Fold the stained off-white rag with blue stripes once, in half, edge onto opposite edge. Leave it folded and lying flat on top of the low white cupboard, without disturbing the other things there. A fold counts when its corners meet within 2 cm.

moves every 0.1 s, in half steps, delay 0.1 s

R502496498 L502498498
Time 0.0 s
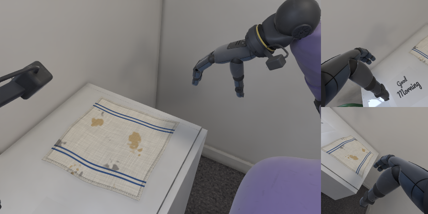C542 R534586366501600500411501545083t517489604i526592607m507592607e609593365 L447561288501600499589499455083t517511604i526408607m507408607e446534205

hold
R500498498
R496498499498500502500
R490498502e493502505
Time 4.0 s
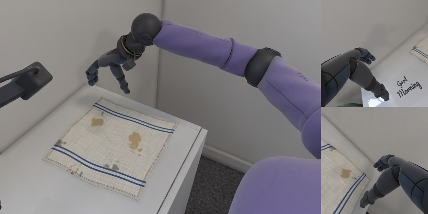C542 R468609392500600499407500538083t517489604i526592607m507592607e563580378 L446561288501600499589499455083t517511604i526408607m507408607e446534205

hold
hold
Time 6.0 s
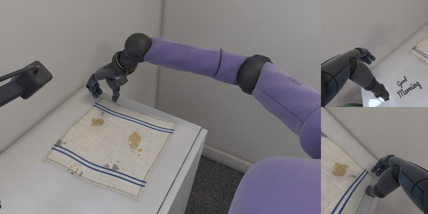C542 R464624397500600500408500540038t517515605i526568606m507568606e559585376 L447561288501600499589499455083t517511604i526408607m507408607e446534205

R500516498t501512498i500493498m500497499
R500512498t500502500i500499500m500499500
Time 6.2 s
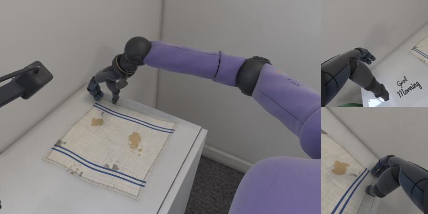C542 R464626397500600500408500540035t517515606i526565607m507565607e559586376 L447561288501600499589499455083t517511604i526408607m507408607e446534205

R502510498t500505499i500495499m500497499
R504510497t499495501i500501501m500501501
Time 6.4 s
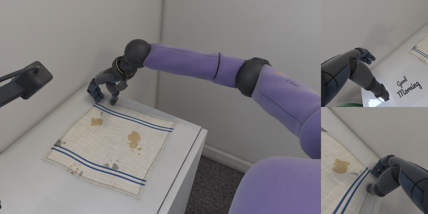C542 R464627397500600500408500540027t517520605i526563606m507563606e559586376 L447561288501600499589499455083t517511604i526408607m507408607e446534205

hold
Rt500494501i500502501m500502501
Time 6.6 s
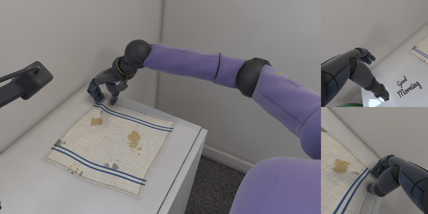C542 R464627397499600500408499540028t517520605i526563606m507563606e559586376 L447561287501600499589499455083t517511604i526408607m507408607e446534205

R504510497t500494501
Rt500494501
Rt500494501i500502501m500502501
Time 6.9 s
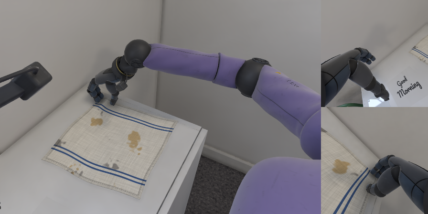C542 R464627397499600500408499540029t517518605i526563606m507563606e559586376 L446561288501600499589499455083t517511604i526408607m507408607e446534205

Rt500494501
hold
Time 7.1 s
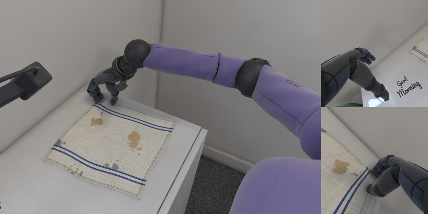C542 R464627397499600500408499540031t516517606i526564607m507564607e559586376 L446561288501600499589499455083t517511604i526408607m507408607e446534205

Ri500502500m500502500
hold
Rt500498500i500499500m500499500
Rt500504500i500495500m500495500
Rt500505500
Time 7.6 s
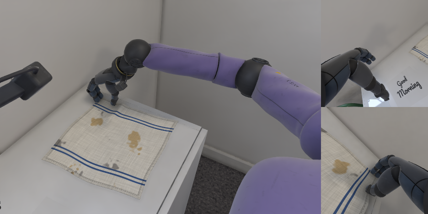C542 R464627397499600500408499540033t516516606i526564607m507564607e559586376 L447561288501600499589499455083t517511604i526408607m507408607e446534205

Ri500495500m500495500
Rt501506500i500495500m500495500
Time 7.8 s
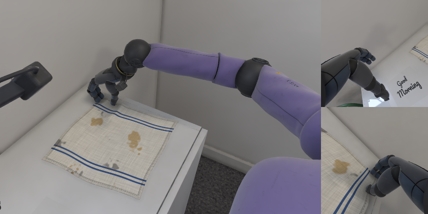C542 R464627397499600500408499540029t516517606i526561607m507561607e559586376 L447561288501600499589499455083t517511604i526408607m507408607e446534205

Ri500495500m500495500
Rt501506500i500495500m500495500
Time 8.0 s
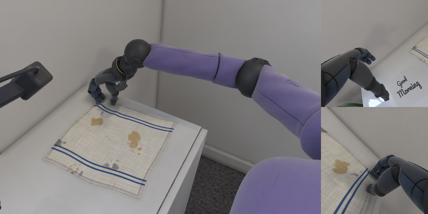C542 R464627397499600500408499540025t516518606i526558607m507558607e559586376 L447561287501600499589499455083t517511604i526408607m507408607e446534205

Rt501506500i500495500m500495500
Rt500507500i500495500m500495500
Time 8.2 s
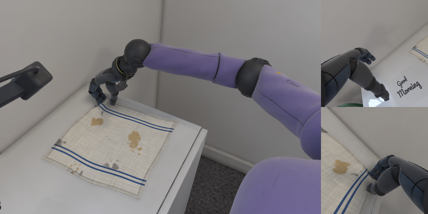C542 R464627397500600500408500540020t516520606i526555607m507555607e559586376 L447561287501600499589499455083t517511604i526408607m507408607e446534205

Rt500507499i500495500m500495500
Rt500507499i500495500m500495500
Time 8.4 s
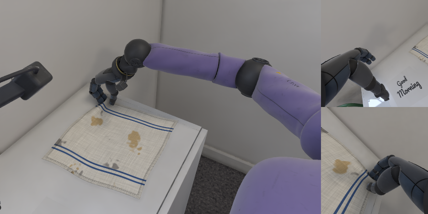C542 R464627397500600500408500540015t516522606i526552607m507552607e559586376 L447561287501600499589499455083t517511604i526408607m507408607e446534205

Rt501507499i500495500m500495500
Ri500495500m500495500
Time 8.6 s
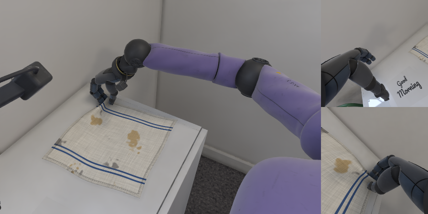C542 R464627397500600500408500540008t516525606i526549606m507549606e559586376 L447561288501600499589499455083t517511604i526408607m507408607e446534205

Rt501505500i500495500m500495500
Rt500504500i500496500m500496500
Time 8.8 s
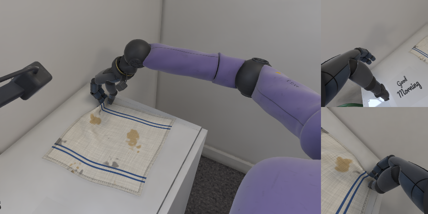C542 R464627397499600500408499540002t516528605i526546606m507546606e559586376 L447561288501600499589499455083t517511604i526408607m507408607e446534205

Rt500505500i500496500m500496500
Rt501507498i500496498m500498499
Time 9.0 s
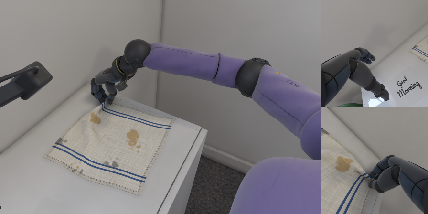C542 R464627397499600500408499540000t516529606i526543607m507543607e559586376 L447561288501600499589499455083t517511604i526408607m507408607e446534205

Rt502517494i500490494m500494497
Rt503526488i500484490m500491495
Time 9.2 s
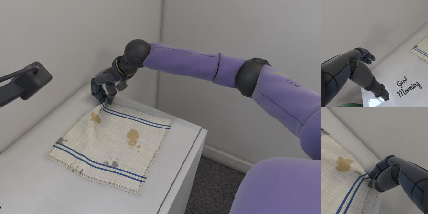C542 R464627397499600500408499540000t516529606i526543607m507543607e559586376 L447561288501600499589499455083t517511604i526408607m507408607e446534205

R508502497t504528488i500483490m500490495
R509486494
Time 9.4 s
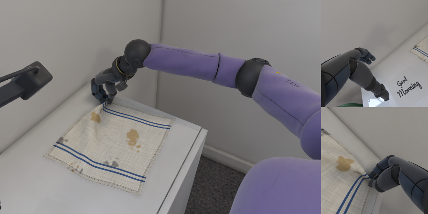C542 R464627397499600500408499540000t517530606i526542606m507542606e559586376 L447561288501600499589499455083t517511604i526408607m507408607e446534205

R515468492
R521452491t503526488
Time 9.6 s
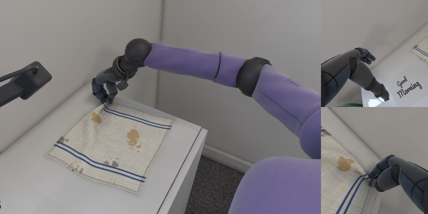C542 R465626396500600500408500540000t517531606i526542606m507542606e559586376 L446561288501600499589499455083t517511604i526408607m507408607e446534205

R530448487
R538448482
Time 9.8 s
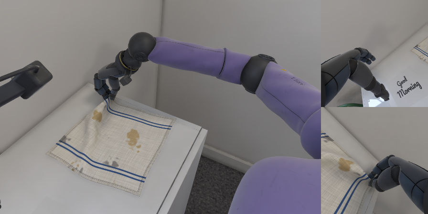C542 R467621395500600500408500540000t517531606i526542606m507542606e562584377 L447561288501600499589499455083t517511604i526408607m507408607e446534205

R547454480
R553458479
